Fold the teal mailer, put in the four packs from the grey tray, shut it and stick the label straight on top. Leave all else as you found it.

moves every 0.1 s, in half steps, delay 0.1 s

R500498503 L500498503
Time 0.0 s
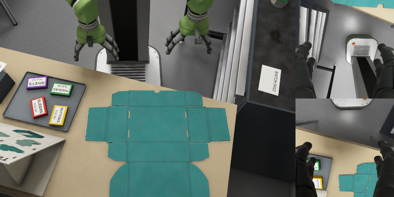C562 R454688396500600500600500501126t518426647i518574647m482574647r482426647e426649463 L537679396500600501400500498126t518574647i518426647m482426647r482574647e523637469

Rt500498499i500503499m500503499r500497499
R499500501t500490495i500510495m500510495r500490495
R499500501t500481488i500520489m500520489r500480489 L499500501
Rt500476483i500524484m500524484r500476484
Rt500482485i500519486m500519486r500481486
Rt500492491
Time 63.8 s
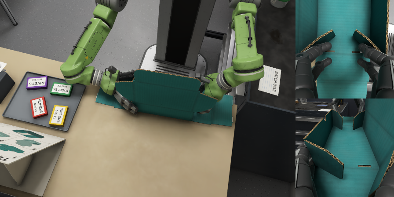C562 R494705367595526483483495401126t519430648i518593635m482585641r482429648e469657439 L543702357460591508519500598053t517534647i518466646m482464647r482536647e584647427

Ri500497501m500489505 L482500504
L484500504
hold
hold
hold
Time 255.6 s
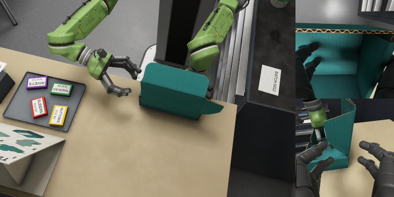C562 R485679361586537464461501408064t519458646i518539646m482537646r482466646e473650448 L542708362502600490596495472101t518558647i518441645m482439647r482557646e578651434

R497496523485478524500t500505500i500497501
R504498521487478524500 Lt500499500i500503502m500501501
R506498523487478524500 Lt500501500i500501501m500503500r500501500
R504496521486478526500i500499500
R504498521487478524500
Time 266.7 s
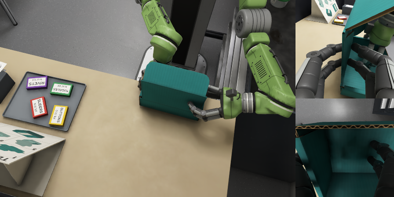C562 R510707371495600494596503471100t519442647i518558647m482558647r482442647e500659449 L535679340407535515512490599008t519519644i518495643m482492644r482512645e591660407

Lt500495498i500510495m500513494r500484493
Lt500498499i500505498m500507497r500492497
L504500501t500501500i500499500m500499500r500500501
L514500503r500501500
L525500503t500502500i500498500m500499500r500502500
Ri500500502 L540498502t500502500i500498499m500499499r500502499
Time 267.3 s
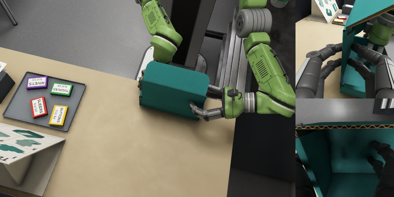C562 R510708371495600494596503471101t519442647i518559646m482558647r482442647e500659449 L537679340407535514512491599010t519519645i518493644m482490645r482513646e591660407

L551498505t500502500i500498499m500499499r500503499
L565500502t500510501i500485501m500487500r500512501
L575500492t500519501i500473502m500478500r500518501
L576498488494504497500i500472501m500478501r500518501
L569496492484512493500t500507501i500484501m500487501
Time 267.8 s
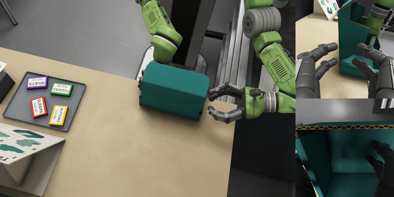C562 R511707371495600494596503471100t519442647i518558647m482558647r482442647e500659449 L554678339407535514512491599046t519535646i518473646m482472646r482527646e597658406

Ri500500501 L554496500479516490500t500499501i500495501
L537496508476520490500t500496500i500501501
L526496517474520489500
L520496517473520488500t500499500r500501500
R499510507499500504500t499500500 L519496518474520489500
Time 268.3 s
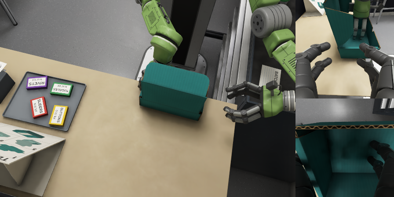C562 R511707371495600494596503471100t519442647i518558646m482558647r482442647e500659449 L566678341413546519527511596056t519536646i518464647m482464647r482535646e602652403

R499494510493500499500 L519496518474522489500
R496480518490500499500 L520496520474522489500
R489470526490500502500 L520494522474520489500
R482474530493500501500i500500499 L521494524474520489500
R476478527t501500500 L521494521474520489500
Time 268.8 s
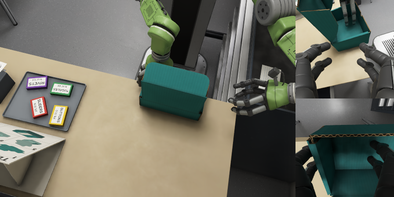C562 R509703374497599487596499471100t518442647i518558647m482558647r482442647e499660455 L572678346423560522546530583056t519536647i518464647m482464647r482536646e601640406

R469482520499502501500e493504513 L521496518476520487500
R466486514e492506509 L520498517476520487500
R473490510 L516496513480516492500
R486496509 L509496508490508496500
L501498504
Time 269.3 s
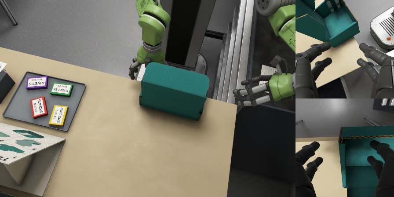C562 R502699378496599486596499470100t519442647i518558646m482558647r482442647e497661460 L578677350432571520562541567056t519536647i518464647m482464647r482536646e601635411

hold
hold
hold
hold
R497500503 L497498506
hold
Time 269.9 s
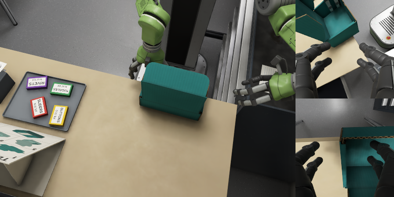C562 R502699379496599486596499470100t519442647i518558646m482558647r482442647e496661460 L578677350432571520562541567056t519536647i518464647m482464647r482536646e600635411

hold
hold
Rt500506500i500494500m500495500r500506500 Lt500494500i500506500m500505500r500495500
Rt500511500i500488500m500489500r500511500 Lt500490500i500510500
Rt500511500i500488500m500488500r500512500 Lt500495500i500505500m500505500
Rt500507500i500488500m500488500r500512500 Lt500495500i500505500m500505500r500496500
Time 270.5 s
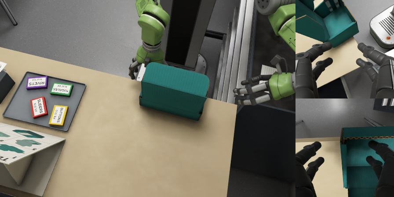C562 R502700379496599486596499470089t519448647i518553646m482553647r482448647e496661460 L578677350432571520562541567046t519531647i518469647m482467647r482532646e600635411

Rt500504500i500488500m500488500r500512500 Li500503500m500505500r500496500
Rt500504500i500488500m500488500r500512500 Lm500504500r500496500
Rt500506500i500488500m500488500r500512500 Lt500497499i500505499m500504499r500496499
Rt500507500i500488500m500488500r500512500 Lt499500500i500501500m500501500r500498500
Rt500511500i500488500m500488500r500512500 Lt500501500
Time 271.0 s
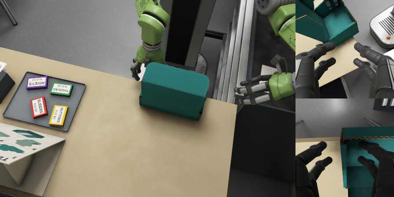C562 R502700379496599486596499470061t519458647i518535647m482535647r482466647e496661460 L578677350432571520562541567035t519525646i518474646m482473646r482527646e600635411

Rt500512500i500488500m500488500r500512500 Lr500500501
Rt500512500i500488500m500488500r500512500 Li500499500
Rt500512500i500488500m500487500r500512500
Rt500512500i500490500m500492500r500507500
Rt500512500i500495500m500494500r500506500
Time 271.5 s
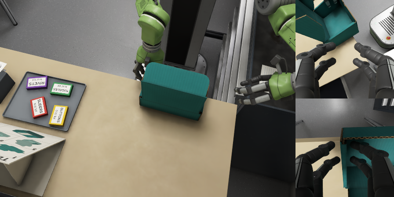C562 R502700379496599486596499470025t519476647i518517647m482517647r482484647e496661460 L578677350432571520562541567036t519526646i518474647m482473647r482526647e600635411

Rt500504500i500498499m500497499r500503499
Rt500506497i500488495m500486495r500514495
Rt500512493i500476488m500476488r500525488
Rt500518490i500470482m500469481r500532481
Rt500518491i500472483m500469481r500533480
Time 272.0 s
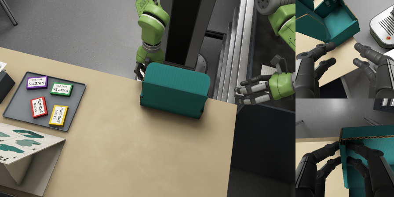C562 R502700379496599486595499470005t519487645i518508645m482509646r482489646e496661460 L578677350432571520562541567036t519526646i518474647m482473647r482526647e600635411

Rt500518491i500471482m500468480r500534479
R494498494t500519490i500470481m500467479r500535478 L503498500494506497500
R484498479500498500500 L511496494483518495500
R478498468 L517494489476524493500
R478500462 L518494484474526492500
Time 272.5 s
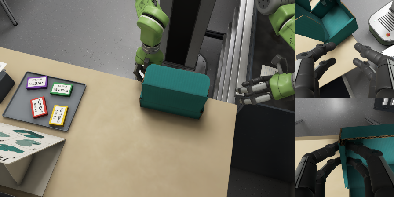C562 R501700376496599486596500471003t519487644i518507645m482509646r482489646e496661458 L579677349435573520567543560036t519526646i518474647m482473647r482526647e600634411

R480500463 L518496484473526490500
R478500465 L518494487473526490500
R478500465 L518494490474526492500
R478498465 L518492490474526492500
R481498473500498500500 L520494489474526489500e499498496
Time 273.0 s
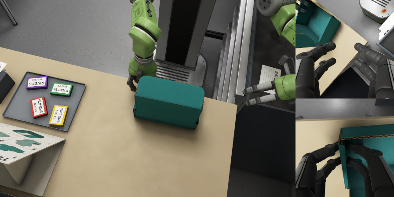C562 R495700366496599486596500471003t519488644i518507645m482509646r482489646e495659448 L585677345445582516582549530036t519526646i518474647m482473647r482526647e600633409

R490498487 L518494487474526489500e499496499
L520494489474526492500e500498500
L521494490474526492500e500502503
L521494490473526490500e499504504
R500498503 L518494490473528490500e499504504
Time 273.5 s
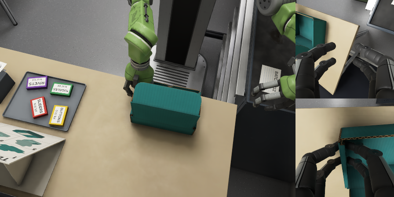C562 R493700362496599486596500472003t519488644i518507645m482509646r482489646e494658445 L592676340455589507589545497036t519526646i518474647m482473647r482526647e600633409

Re500498497 L517494489474528492500e500508506
Re500496497 L517496489474526492500e501516504
L514498491479520493500
hold
hold
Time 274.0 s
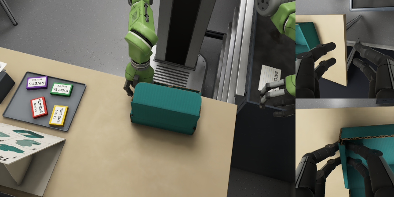C562 R493700362496599486596500472003t519488644i518507645m482509646r482489646e494658445 L597675336463593496588534467036t519526646i518474647m482473647r482526647e600636411

hold
Rt500515493i500477487m500474485r500528484
R497498503t500505498i500492496m500490496r500510496
R497494503t500499500i500501500m500501500r500499500
R499486504t500499500i500501500m500501500r500499500 L500496503
R499462513t500498500i500501500m500501500r500499500
R497440523500504500500t500498500i500501500m500501500r500499500
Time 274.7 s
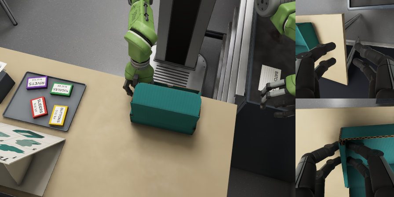C562 R493699362496599486596500472008t519486645i518509645m482511646r482487647e494657445 L597675336463593495588533466036t519526646i518474647m482473647r482526647e600636411

R486440528501514499500t500494500i500507500m500507500r500493500 L499498504
R473454527501524496500t500487501i500516501m500517500r500485500
R463470523503530494500t500482501i500521501m500521500r500482500
R461482520503532494500t500487501m500515500
R461486520504532496500t500495501
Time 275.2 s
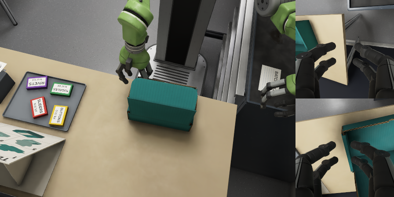C562 R488686368497599487590497457035t519472646i518523646m482525647r482474647e493651448 L597675336463593495588534466036t519526646i518474647m482473647r482526647e600636411

R461486520504532496500i500504500
R462484519501532496500
R466486517501530496500
R477492512501518499500
hold
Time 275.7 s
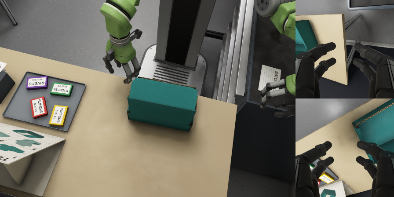C562 R478682372498600490573495432049t519467647i518532646m482533647r482467647e489647450 L597675336463593495588534466036t519526646i518474647m482473647r482526647e600636411

hold
hold
R500498503 B502497500
B509487500
B519475501
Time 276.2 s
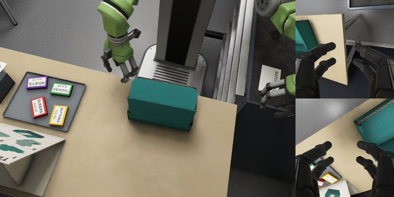C562 R477682373497600491572495431049t519467647i518532646m482533647r482467647e489647450 L597675336463593495588534466036t519526646i518474647m482473647r482526647e600636411

B527465502
B531459501
B531457501
B528462501
B521472501
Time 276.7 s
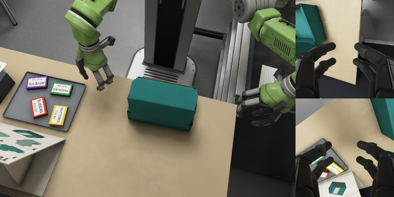C562 R454682364498600491572495431049t519467647i518532646m482533647r482467647e467647441 L574675328463593495588533466036t519526646i518474647m482473647r482526647e578636403

B511485500
hold
hold
hold
hold
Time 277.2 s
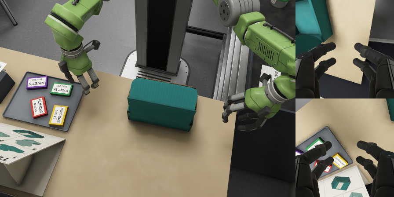C562 R447681361498600490572495431049t519467647i518532646m482533647r482467647e458647439 L567675326463593495588533466036t519526646i518474647m482473647r482526647e570636400

R491504497501502499500
hold
hold
hold
hold
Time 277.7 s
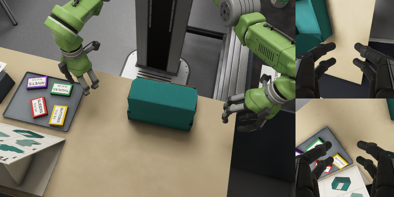C562 R446682361498600491572495430049t519467647i518532646m482533647r482467647e458647438 L566675325463593495588533466036t519526646i518474647m482473647r482526647e569636400

hold
R487502499500516500500t500495500i500506500m500505500r500494500
R473504496499532499500t500493500i500507500m500507500r500493500
R469502497499536499500
R472502497500536497500
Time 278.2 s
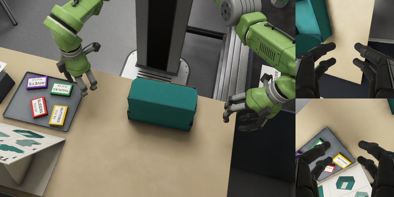C562 R444682360497600491563495422058t519463647i518536646m482536647r482463647e457646437 L567675325463593495588533466036t519526646i518474647m482473647r482526647e570636400

R473502496499536499500
R472502497499536499500
R472502497499538499500
R470502496499538499500
R470504496499536499500
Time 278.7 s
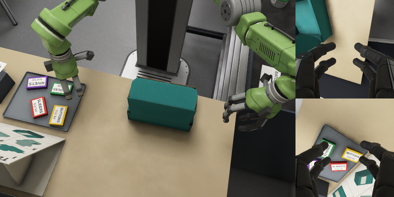C562 R436683359496600492532494406063t519460647i518539646m482539646r482461647e455644435 L567675325463593495588533466036t519526646i518474647m482473647r482526647e570636400

R470502496499536499500
R472504497499536499500
R472504497499536499500
R472502497499536499500
R473502499499536499500
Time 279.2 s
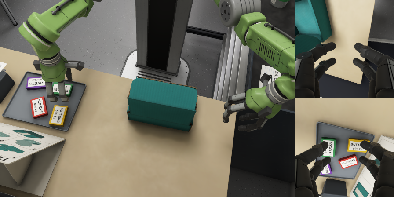C562 R428684357495600493498493400063t519460647i518539646m482539646r482461647e452642433 L567675325463593495588533466036t519526646i518474647m482473647r482526647e570636400

R475502497499536499500
R472504497500536500500
R472502497500536500500
R472502497499536499500
R472502497497536500500
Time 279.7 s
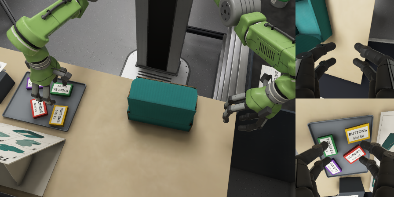C562 R421686356494600495464493407063t519460647i518539646m482539646r482461647e449639430 L567675325463593495588533466036t519526646i518474647m482473647r482526647e570636400

R473504496499536499500
R473504496499536499500
R470502496499536499500
R470502496499536499500
R470502496499536499500
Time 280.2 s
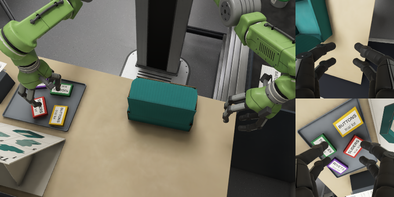C562 R413687354494600496434493425063t519460647i518539646m482539646r482461647e445637427 L567675325463593495588533466036t519526646i518474647m482473647r482526647e569636400

R470504499499536499500
R470502496497536500500
R472502495499536499500
R473508496500536500500
R477528497500530500500
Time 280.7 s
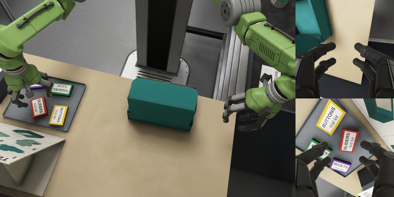C562 R405688352495600498412494452063t519460647i518539646m482539646r482461647e441634424 L567675325463593495588533466036t519526646i518474647m482473647r482526647e570636400

R484546499497522500500
R492532500497512500500
R497510503
hold
hold
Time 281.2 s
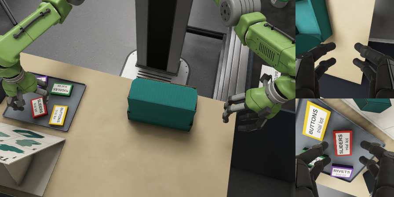C562 R401695351495600498405495468063t519460647i518539646m482539646r482461647e438635422 L566675325463593495588533466036t519526646i518474647m482473647r482526647e570636400

hold
hold
R501520501e500498497
R501540501
R500544503
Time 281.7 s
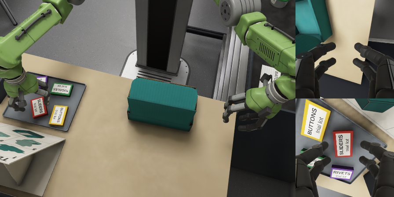C562 R401698352495600498405495468063t519460647i518539646m482539646r482461647e439635422 L567675325463593495588533466036t519526646i518474647m482473647r482526647e570636400

R500536503
R503528503
R503522503
R501512501
hold
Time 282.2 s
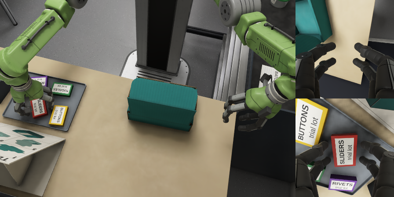C562 R402707352495600498405495468063t519460647i518539646m482539646r482461647e439639422 L566675325463593495588533466036t519526646i518474647m482473647r482526647e570636400

hold
R500498503
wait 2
R500498503
hold
R500498503
hold
R500498503
Rt500506500i500494500m500494500r500506500
Rt500511500i500489500m500489500r500511500
Rt500508500i500492500m500492500r500508500
Rt500508498i500488498m500488498r500512498
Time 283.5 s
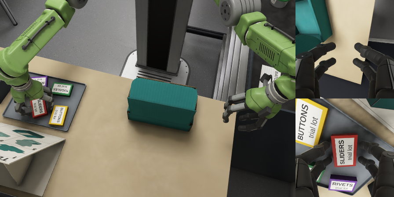C562 R402707352495600498405494468053t519466647i518534646m482535647r482465647e439639422 L566675325463593495588533466036t519526646i518474647m482473647r482526647e569636400

Rt500518494i500474492m500474492r500526492
Rt500528490i500460484m500461484r500539484
R500480503t500529490i500460483m500460483r500540483
R500448503t500527490i500461484m500462484r500539484
R514430506500494500500t500526491i500463485m500464485r500537485
R540432514500486500500t500525491i500464486m500465486r500535486
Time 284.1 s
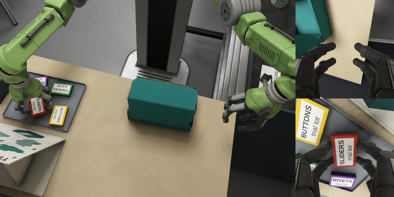C562 R402702352495600498405494468043t519470646i518530646m482530646r482470646e439637423 L566675325463593495588533466036t519526646i518474647m482473647r482526647e569636400

R567448521500478500500t500524492i500465487m500466487
R586470523501470501500t500523492i500466487r500534487
R596486525501466501500m500467487
R598490526500466500500
R596490527500464500500
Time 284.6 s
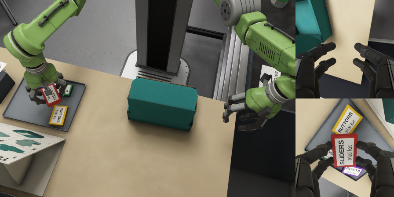C562 R420691356494600496415492448044t519470646i518530646m482530646r482470646e449636432 L567675325463593495588533466036t519526646i518474647m482473647r482526647e570636400

R598488529500464500500
R598488529500466500500
R598488529500466500500
R598488529501466499500
R599488530501464499500
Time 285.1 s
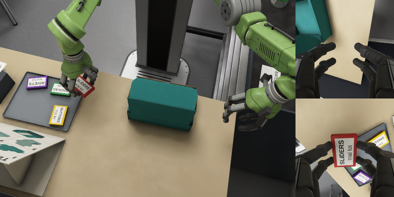C562 R446687363494600492436490424044t519470646i518530646m482530646r482470646e459637444 L567675325463593495588533466036t519526646i518474647m482473647r482526647e569636400

R598490532500464500500
R596488530500466500500
R598488529499468499500
R598486526499468499500
R598490515501474499500
